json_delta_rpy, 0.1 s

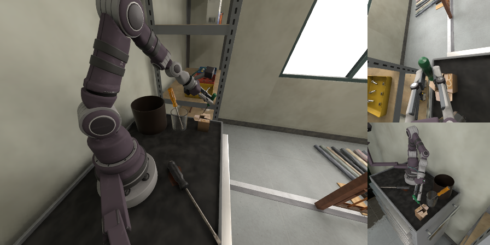R 357 67 1134, 74 -12 -66, -45 -82 -36, 15. Camera 44 -266 1360, 40 68 -61, 86 -51 0

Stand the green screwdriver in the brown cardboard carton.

{"arm": {"position": {"x": 0.6, "y": 0.8, "z": -6.0}, "rotation": {"roll": -0.2, "pitch": -0.5, "yaw": -0.5}, "grip": 0.00}}
